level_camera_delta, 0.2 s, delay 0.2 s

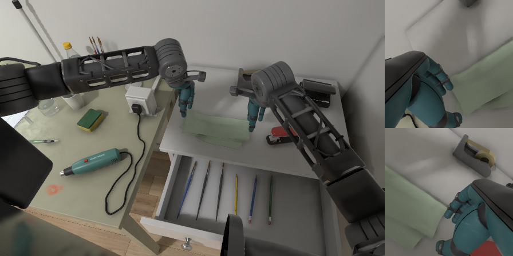R 155 575 438, -6 96 -26, 21 27 94, 39, tips 15 20 124, 21 74 125, 4 74 125, -13 75 122. L -51 563 492, -8 94 -33, -21 -34 -92, 40, tips 15 -19 124, 21 -75 125, 4 -74 125, -13 -75 122. Base. Camera 1523, -4 80 59, 100 5 0

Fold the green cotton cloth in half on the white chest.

R486510498506500499499t500502500i500499500m500500500r500500500 L497514505507513496493t500496500i500501500m500502500r500502500 B500500500
